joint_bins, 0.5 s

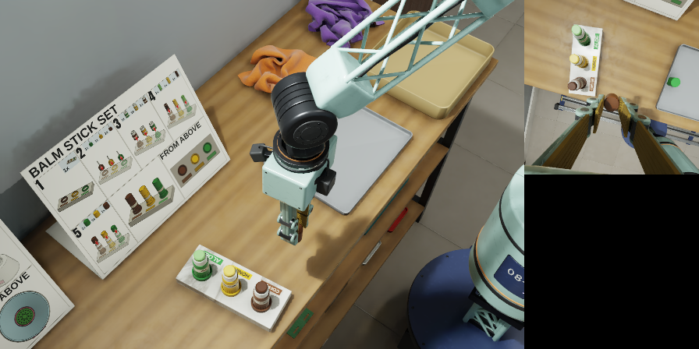R joints 41 21 113 -1 47 41, 508 -425 189, -2 0 -100, -99 -15 2, 32. Torso joints 60. Camera 1027 -110 1194, -47 -35 -81, -61 79 1

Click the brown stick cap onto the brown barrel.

110 150 101 128 133 145 0 128
